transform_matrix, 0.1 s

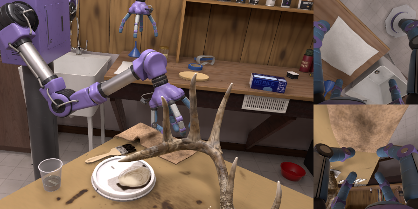R 739 -386 91, 47 -24 -85, 85 36 38, 74, tips 0 -47 179, 47 0 179, 0 47 179, -47 0 179. L 444 406 297, 0 0 -100, 0 -100 0, 195, tips 0 110 179, 110 0 179, 0 -110 179, -110 0 179. Camera 698 -1289 583, -5 91 -41, 99 10 9
right matrix: -0.216 0.854 0.474 0.739 0.902 0.361 -0.239 -0.386 -0.375 0.376 -0.847 0.091; gripper: 0.074; thumb: 0.000 -0.047 0.179; index: 0.047 0.000 0.179; middle: 0.000 0.047 0.179; ring: -0.047 0.000 0.179
left matrix: 1.000 0.000 -0.001 0.444 0.000 -1.000 0.003 0.406 -0.001 -0.003 -1.000 0.297; gripper: 0.195; thumb: 0.000 0.110 0.179; index: 0.110 0.000 0.179; middle: 0.000 -0.110 0.179; ring: -0.110 0.000 0.179

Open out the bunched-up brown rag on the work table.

right matrix: -0.111 0.867 0.486 0.776 0.905 0.290 -0.310 -0.398 -0.410 0.406 -0.817 0.084; thumb: 0.000 -0.046 0.178; ring: -0.046 0.000 0.178
left matrix: 1.000 -0.001 0.000 0.444 -0.001 -1.000 0.000 0.405 0.000 0.000 -1.000 0.298
